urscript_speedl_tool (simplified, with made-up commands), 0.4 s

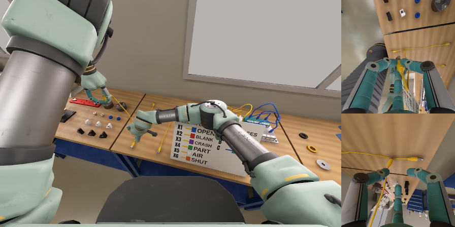R -207 577 394, -40 87 30, -70 -7 -71, 45, tips 0 -30 146, 26 16 146, -26 15 147. L -323 359 430, 0 100 0, -14 0 99, 7, tips 0 14 144, 9 -4 143, -9 -5 143. Base. Head 0 46. Camera 683, 0 72 69, 100 0 0

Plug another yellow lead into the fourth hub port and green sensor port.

right: speedl(in_tool([0.000, 0.000, 0.000, 0.00, 0.00, 0.00]), a=5)
right: rq_move(175)
right: set_thumb([0.000, 0.000, 0.000])
right: set_index([0.000, 0.000, 0.000])
right: set_middle([0.000, 0.000, 0.000])
left: speedl(in_tool([0.001, -0.001, -0.028, 0.00, 0.00, 0.00]), a=5)
left: rq_move(214)
left: set_thumb([0.000, 0.000, 0.000])
left: set_index([0.000, 0.000, 0.000])
left: set_middle([0.000, 0.000, 0.000])
set_base([0.000, 0.000, 0.000])
set_head([0.00, 0.00])
